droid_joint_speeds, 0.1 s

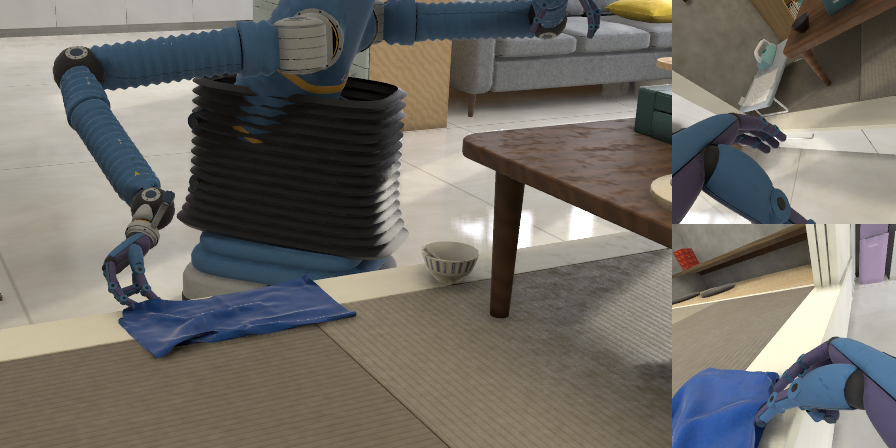R joints 124 147 -119 108 3 -41 166, 118 -1032 23, 67 -51 -54, -63 -77 -5, 11, tips 16 22 144, 15 62 142, 6 34 78, -9 31 70. L joints 121 21 -58 113 62 -116 76, 703 -28 426, 0 0 -100, -100 0 0, 116, tips 15 27 139, 23 -111 142, 6 -111 142, -10 -112 137. Torso joints 10. Camera 992 -2520 749, -31 90 -32, 94 33 2

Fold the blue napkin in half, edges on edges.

[-0.33, -0.04, 0.10, 0.15, 0.26, -0.09, -0.04, 0.90, 0.000, 0.000, 0.000, 0.000, 0.000, 0.000, 0.000, 0.000, 0.000, 0.000, 0.000, 0.000, -0.02, 0.01, -0.01, 0.01, -0.01, 0.01, 0.00, 0.00, 0.000, 0.000, 0.000, 0.000, 0.000, 0.000, 0.000, 0.000, 0.000, 0.000, 0.000, 0.000, 0.006]
